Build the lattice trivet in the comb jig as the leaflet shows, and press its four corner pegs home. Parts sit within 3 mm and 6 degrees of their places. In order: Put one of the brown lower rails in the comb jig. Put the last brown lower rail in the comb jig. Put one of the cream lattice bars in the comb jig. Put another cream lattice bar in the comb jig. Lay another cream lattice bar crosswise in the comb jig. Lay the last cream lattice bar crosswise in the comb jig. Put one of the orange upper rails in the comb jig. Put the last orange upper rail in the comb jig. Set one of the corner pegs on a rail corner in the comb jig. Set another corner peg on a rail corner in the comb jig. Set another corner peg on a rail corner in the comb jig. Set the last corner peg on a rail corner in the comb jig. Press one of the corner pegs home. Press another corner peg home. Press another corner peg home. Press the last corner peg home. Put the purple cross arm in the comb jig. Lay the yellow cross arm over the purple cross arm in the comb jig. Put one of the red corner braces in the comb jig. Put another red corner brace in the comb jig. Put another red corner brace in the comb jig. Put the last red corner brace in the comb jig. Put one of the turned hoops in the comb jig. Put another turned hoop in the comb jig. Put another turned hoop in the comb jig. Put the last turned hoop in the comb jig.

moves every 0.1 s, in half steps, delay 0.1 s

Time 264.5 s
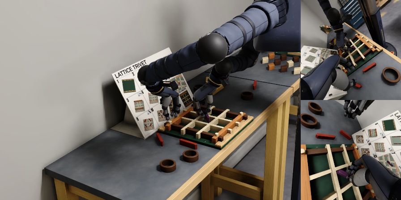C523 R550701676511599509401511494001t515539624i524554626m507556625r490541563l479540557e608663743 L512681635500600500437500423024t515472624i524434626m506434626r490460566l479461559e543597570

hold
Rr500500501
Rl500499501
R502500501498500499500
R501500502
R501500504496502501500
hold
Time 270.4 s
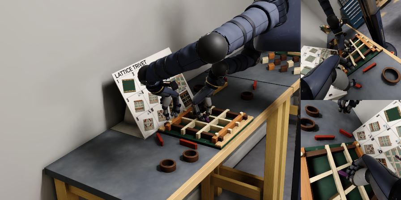C523 R549705676516598494401516497000t515539624i524554626m507555625r490541565l479539558e612664746 L512681635500600500437500423024t515472624i524434626m506434626r490460566l479461559e543597570

R502514501
R502514501
R504514501
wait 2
R504510501
R504504501
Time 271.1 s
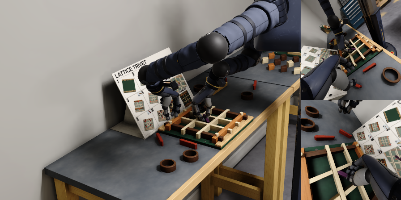C523 R549706676515599494401514497001t514538625i524553625m506553623r490541565l479539558e612664746 L512681635500600500437500423024t515472624i524434626m506434626r490460566l479461559e543597570

R504502501
R502498501
R502496501
R500496500i500501500
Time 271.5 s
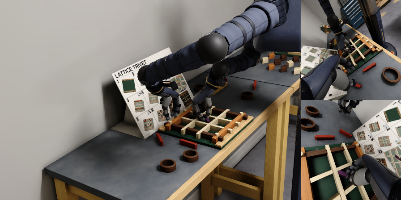C523 R549705676516599494401516497001t515539625i524553625m507556624r490541565l479539558e612664746 L512681635500600500437500423024t515472624i524434626m506434626r490460566l479461559e543597570

hold
Rt501500500i500501500
Rm500499500
hold
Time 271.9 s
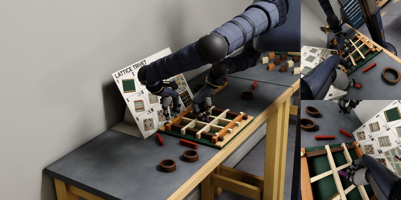C523 R550705676516598494401516497001t515539625i524554625m507557625r490541565l479539558e612664746 L512681635500600500437500423024t515472624i524434626m506434626r490460566l479461559e543597570

Rt500496500i500503500m500502500r500500501l500500501
Rt500487500i500511500m500509501
Rt500486499i500510500m500509500
Rt500486499
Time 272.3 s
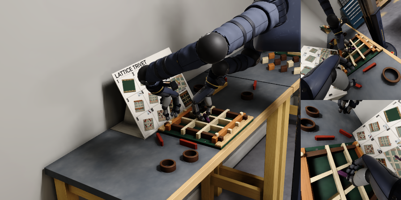C523 R549705676516598494401516497007t515536624i524558625m507559625r490540566l478539559e612664746 L512681635500600500437500423024t515472624i524434626m506434626r490460566l479461559e543597570

R502500501t500489500m500505501
Rt501493500m500505501
Rt500501501
Rt500505501m499505501
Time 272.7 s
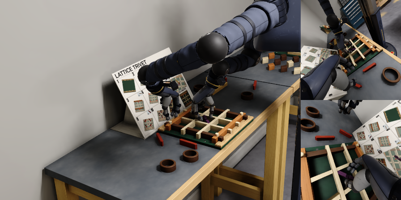C523 R550705676516598494401516497027t515522624i524565625m507563625r490541566l478539559e612664746 L512681635500600500437500423024t515472624i524434626m506434626r490460566l479461559e543597570

R498500501t500506501
R498496501t500504500m499505502
R499494502
R500488500
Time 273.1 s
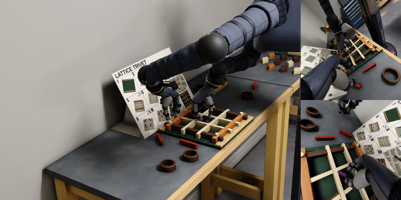C523 R550704676516598494401516497022t515528625i524565625m506565625r490541566l478539559e612664746 L512681635500600500437500423024t515472624i524434626m506434626r490460566l479461559e543597570

R500484500m501502501
R500478500m501501501
R500474500m501498499
R500476500m500497499
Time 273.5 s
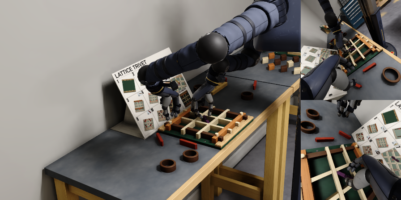C523 R550701676516598494401516497023t515528624i524565625m506569626r490541566l478539559e611664746 L512681635500600500437500423024t515472624i524434626m506434626r490460566l479461559e543597570

R500482500
R500488500
R500490500
hold
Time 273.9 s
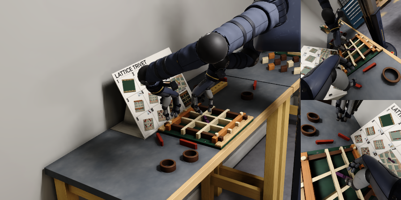C523 R550697676516598494401516497022t515528624i524565625m506566625r490541566l478539559e610664745 L512681635500600500437500423024t515472624i524434626m506434626r490460566l479461559e543597570

R500498500
hold
hold
R499494502t500499500i500502500m500501500
R501488504
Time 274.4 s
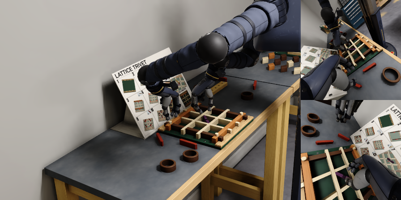C523 R550696676516598494401516497022t515528624i524565625m506566625r490541566l478539559e610663745 L512681635500600500437500423024t515472624i524434626m506434626r490460566l479461559e543597570

R504486522e498498522
R508488546501502502500t500499500
R511494567501504502500
R515500583501504502500
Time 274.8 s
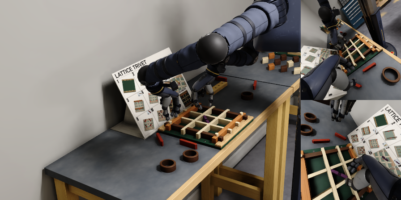C523 R550693683515599494401515498024t515527624i524567625m506567625r490541566l478539559e610663750 L512681635500600500437500423024t515472624i524434626m506434626r490460566l479461559e543597570

R516500587
R514500585501502502500
R514502585501504502500e538478573
R514502585501504502500e538472573
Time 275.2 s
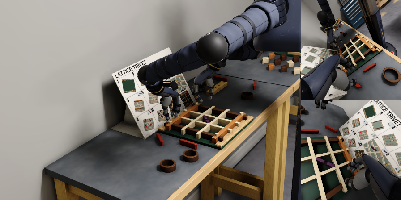C523 R553693702513599495401513501025t515527624i524567625m506567625r490541566l478539559e619661765 L512681635500600500437500423024t515472624i524434626m506434626r490460566l479461559e543597570

R512502584501504502500e541470569
R512502584501504502500
R514502585501504502500
R514502585501502502500
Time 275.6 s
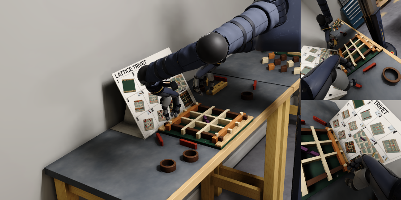C523 R556693721511599495401511504025t515527624i524567625m506567625r490541566l478539559e628654781 L512681635500600500437500423024t515472624i524434626m506434626r490460566l479461559e543597570

R515502583501502504500
R514500585503504505500
R514500585503504503500
R512500584501504502500e535436553
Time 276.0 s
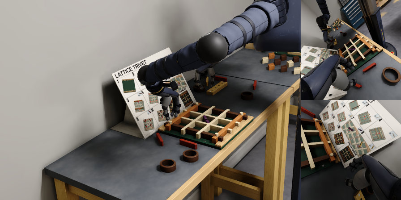C523 R559694738508600496401508506025t515527624i524567625m506567625r490541566l478539559e639644794 L512681635500600500437500423024t515472624i524434626m506434626r490460566l479461559e543597570

R512502584501504502500
R512502584501504502500
R512502584501504502500
R514502587501504502500
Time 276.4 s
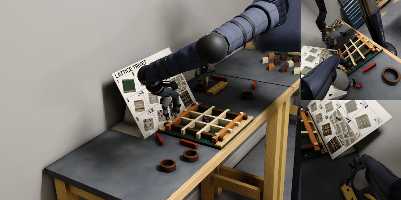C523 R561694759506600497401506509025t515527624i524567625m506567625r490541566l478539559e646630804 L512681635500600500437500423024t515472624i524434626m506434626r490460566l479461559e543597570

R514502585501502504500
R514502585501502504500
R514502585501504502500
R516502585501504502500
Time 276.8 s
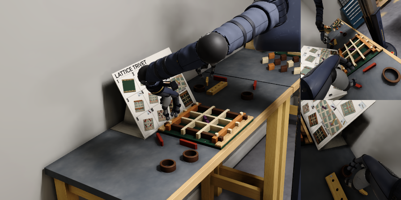C523 R564694778503600498401503511025t515527624i524567625m506567625r490541566l478539559e652615811 L512681635500600500437500423024t515472624i524434626m506434626r490460566l479461559e543597570

R514500585501504502500
R513500582503504503500
R511504573
R509512558501502502500
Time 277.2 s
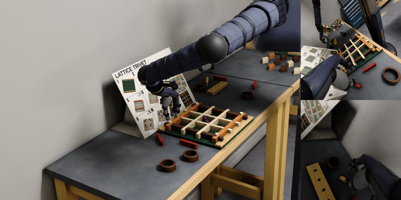C523 R567695797501600500401501514025t515527624i524567625m506567625r490541566l478539559e655603814 L512681635500600500437500423024t515472624i524434626m506434626r490460566l479461559e543597570

R507520537
R504528518
R501528504
R500524500
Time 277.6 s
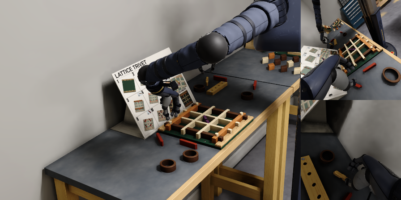C523 R568700804500600500401500515025t515527624i524567625m506567625r490541566l478539559e655603814 L512681635500600500437500423024t515472624i524434626m506434626r490460566l479461559e543597570

R501518498
R500512500
R500506500
R500502500
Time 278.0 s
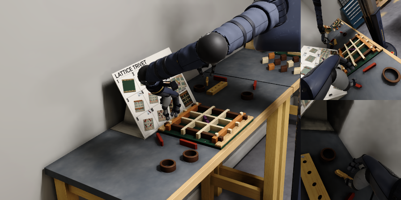C523 R568703804500600500401500515025t515527624i524567625m506567625r490541566l478539559e655606813 L512681635500600500437500423024t515472624i524434626m506434626r490460566l479461559e543597570

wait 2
R500504500
R501508498
R499512498
R499516498
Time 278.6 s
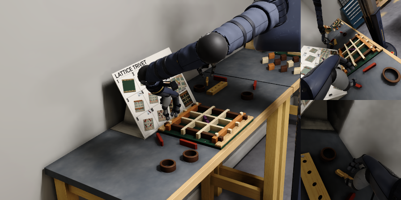C523 R568704804500600500401500515025t515527624i524567625m506567625r490541566l478539559e655608813 L512681635500600500437500423024t515472624i524434626m506434626r490460566l479461559e543597570

R501518498
R500518500
R500516500
R498512499
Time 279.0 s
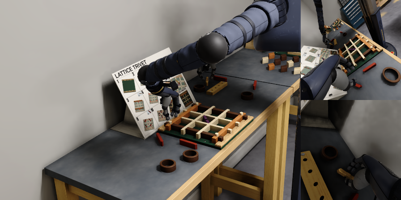C523 R568708803500600500401500515025t515527624i524567625m506567625r490541566l478539559e655611812 L512681635500600500437500423024t515472624i524434626m506434626r490460566l479461559e543597570

R500508500
R500504500
R500502500
hold
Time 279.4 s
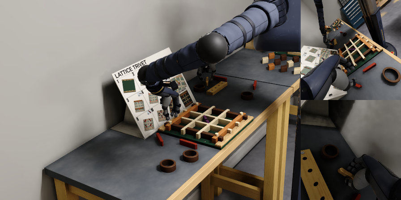C523 R568710803500600500401500515025t515527624i524567625m506567625r490541566l478539559e654613811 L512681635500600500437500423024t515472624i524434626m506434626r490460566l479461559e543597570

hold
R500502500
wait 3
Rt500505500i500495500m500495500
hold
